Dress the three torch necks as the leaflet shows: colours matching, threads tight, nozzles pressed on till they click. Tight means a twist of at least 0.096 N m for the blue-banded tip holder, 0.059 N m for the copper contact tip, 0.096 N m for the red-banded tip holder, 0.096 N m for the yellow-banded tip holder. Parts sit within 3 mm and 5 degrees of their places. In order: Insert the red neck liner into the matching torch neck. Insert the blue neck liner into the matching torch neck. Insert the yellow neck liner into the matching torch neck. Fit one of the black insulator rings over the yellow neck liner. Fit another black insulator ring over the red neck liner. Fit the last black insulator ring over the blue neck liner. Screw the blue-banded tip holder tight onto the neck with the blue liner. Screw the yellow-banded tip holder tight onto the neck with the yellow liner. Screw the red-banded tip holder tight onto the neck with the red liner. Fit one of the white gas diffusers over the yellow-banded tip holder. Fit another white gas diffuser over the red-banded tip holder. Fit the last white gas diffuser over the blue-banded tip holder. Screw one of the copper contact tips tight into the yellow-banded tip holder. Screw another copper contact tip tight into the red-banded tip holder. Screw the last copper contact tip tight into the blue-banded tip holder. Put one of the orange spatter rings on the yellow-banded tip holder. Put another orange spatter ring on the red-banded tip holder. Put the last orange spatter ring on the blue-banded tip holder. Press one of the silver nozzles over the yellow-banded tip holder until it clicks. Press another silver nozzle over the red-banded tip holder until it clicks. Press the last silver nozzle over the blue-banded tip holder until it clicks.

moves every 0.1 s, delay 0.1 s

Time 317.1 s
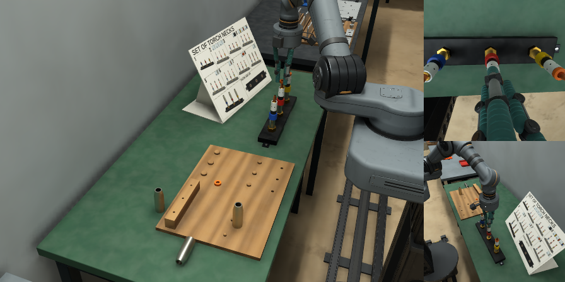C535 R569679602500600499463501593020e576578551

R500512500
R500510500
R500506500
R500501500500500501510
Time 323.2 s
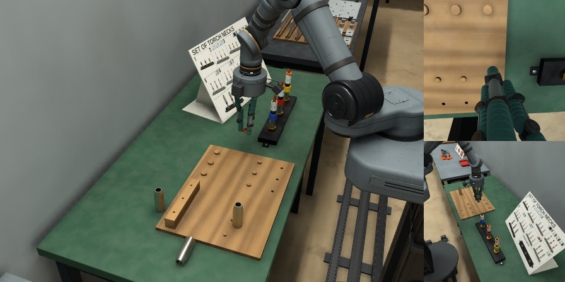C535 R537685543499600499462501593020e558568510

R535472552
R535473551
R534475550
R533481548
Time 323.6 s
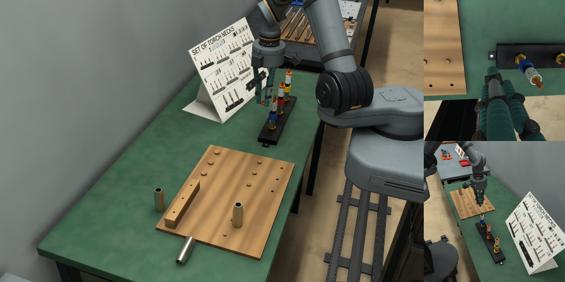C535 R552673565500600499463501593020e567564521

R525497536
R514512521
R505512509
hold
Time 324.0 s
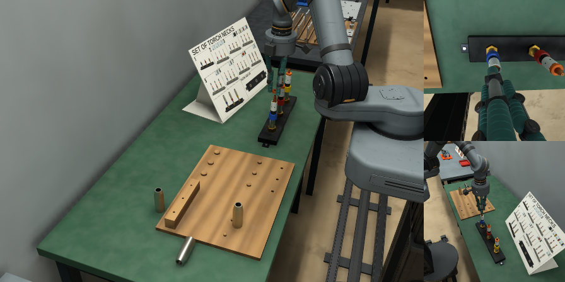C535 R559675576500600499462501593020e571567530

hold
hold
R500503501
R500507501
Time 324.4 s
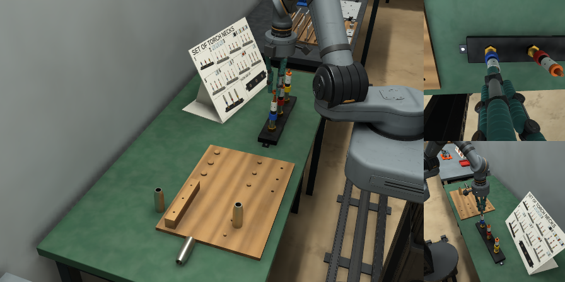C535 R559675576500600499462501593020e571567530

R500508500
R500506500
R500503500
hold
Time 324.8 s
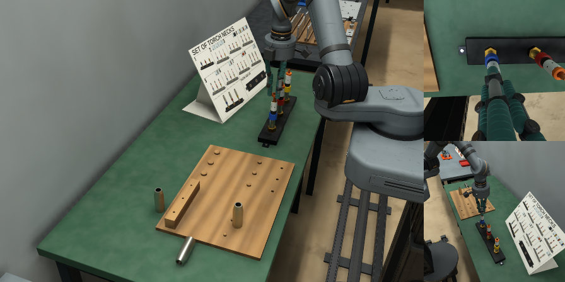C535 R559678576500600499463501593020e570568531

hold
R500506500
R500511500
R500512500
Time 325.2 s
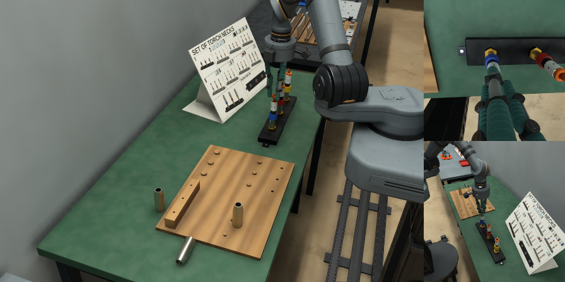C535 R559680576500600499462501593020e570570532

R500510500
R500506500
R500501500500500500510
R500500500500500500509
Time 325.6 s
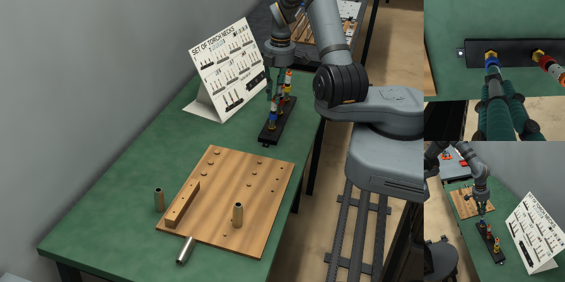C535 R559683576500600499463501593020e570571533

hold
hold
hold
hold
R500483500500500500513
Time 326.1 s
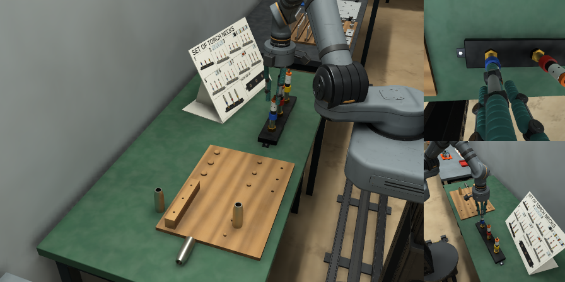C535 R559683576500600499463501593029e570571533

R499467497
R494469479
R488480458e496485461
R482494444
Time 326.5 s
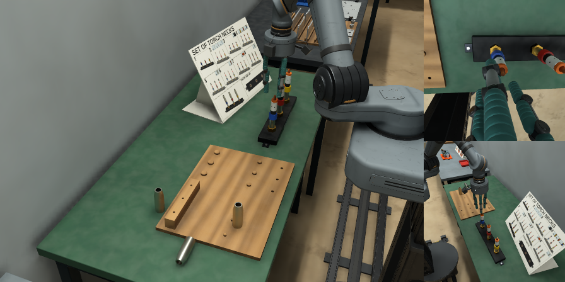C535 R557671568499600499463500593042e570563521

R480505437
R480511437
R481511438
R480511437
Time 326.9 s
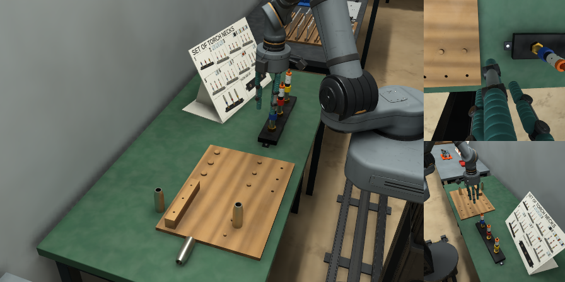C535 R548675540500600500463500593042e567559502

R480511436
R480511436
R480511437
R480511437
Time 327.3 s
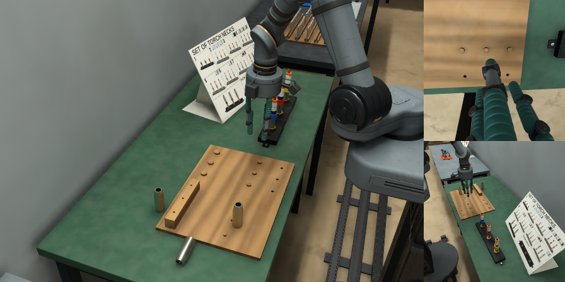C535 R539680512500600500463500593042e563558486

R480511437
R480511437e491506463
R480511437e491509462
R481511437
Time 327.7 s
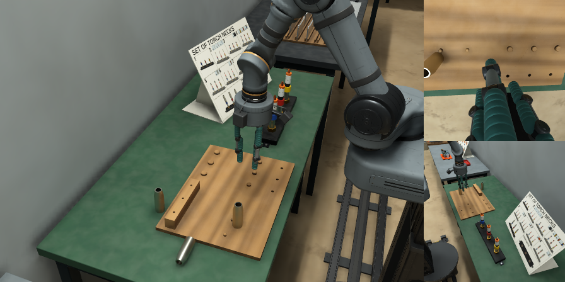C535 R531685484501600500463500593042e558561469

R481512440
R484514452
R489515467
R494509484
